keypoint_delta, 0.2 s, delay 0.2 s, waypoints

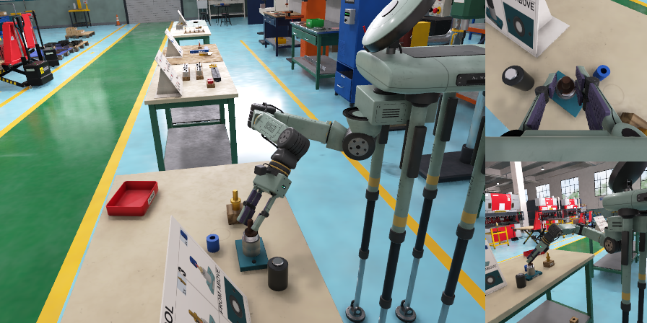R -3 583 833, -52 69 -50, -69 0 72, 33. Base. Camera 702, -2 44 90, 100 4 0

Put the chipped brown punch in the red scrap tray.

R501500500477501525522500477 B500500500
